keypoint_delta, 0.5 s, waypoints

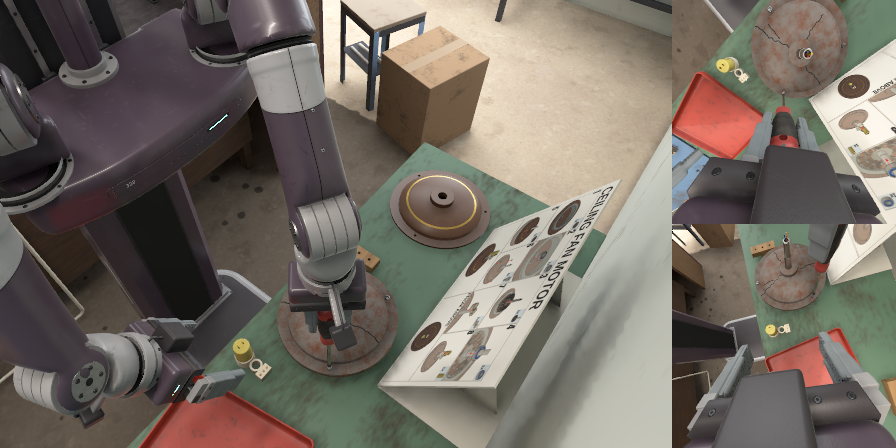R -174 658 274, 39 82 42, 73 0 -68, 94. L -12 657 324, 0 100 0, 100 0 4, 33. Base. Camera 865, 0 80 60, 100 0 0

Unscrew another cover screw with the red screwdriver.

R500500500 L506501499480500471516500527 B500500500
